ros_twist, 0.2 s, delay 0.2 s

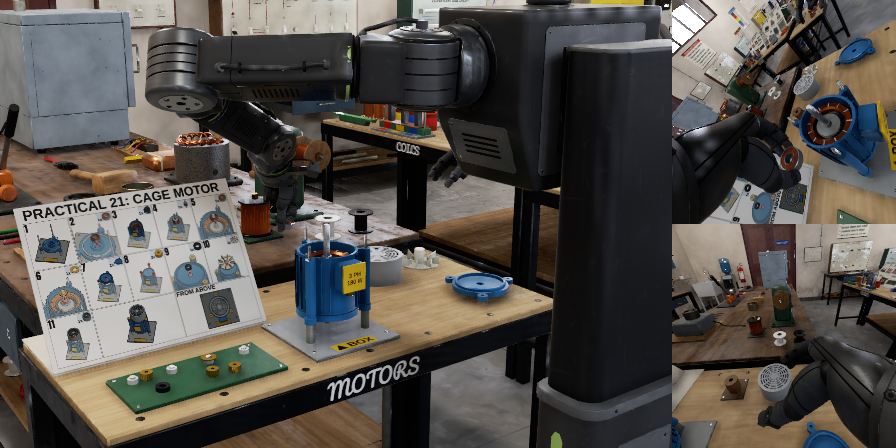R 524 -226 1016, 23 66 -72, 94 -33 0, 66, tips 13 0 105, 19 79 106, 6 79 105, -8 34 55, -18 33 50. L 490 171 995, 10 3 -99, -71 70 -6, 25, tips 12 -19 104, 20 -57 105, 5 -56 105, -9 -36 47, -18 -35 42. Base. Camera -808 934 1412, 80 -54 -27, -56 -83 -1

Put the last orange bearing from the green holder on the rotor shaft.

right_twist: {linear: {x: 0.000, y: -0.002, z: -0.001}, angular: {x: 0.00, y: 0.00, z: 0.00}}
right_gripper: {position: 0.067}
right_thumb: {thumb_x: 0.000, thumb_y: 0.000, thumb_z: 0.000}
right_index: {index_x: 0.000, index_y: 0.000, index_z: 0.000}
right_middle: {middle_x: 0.000, middle_y: 0.000, middle_z: 0.000}
right_ring: {ring_x: 0.000, ring_y: 0.000, ring_z: 0.000}
right_little: {little_x: 0.000, little_y: 0.000, little_z: 0.000}
left_twist: {linear: {x: 0.001, y: -0.122, z: -0.016}, angular: {x: -0.07, y: 0.01, z: -0.25}}
left_gripper: {position: 0.010}
left_thumb: {thumb_x: 0.000, thumb_y: 0.000, thumb_z: 0.000}
left_index: {index_x: 0.000, index_y: 0.000, index_z: 0.000}
left_middle: {middle_x: 0.000, middle_y: 0.000, middle_z: 0.000}
left_ring: {ring_x: 0.000, ring_y: 0.000, ring_z: 0.000}
left_little: {little_x: 0.000, little_y: 0.000, little_z: 0.000}
cmd_vel: {linear: {x: 0.000, y: 0.000}, angular: {z: 0.00}}
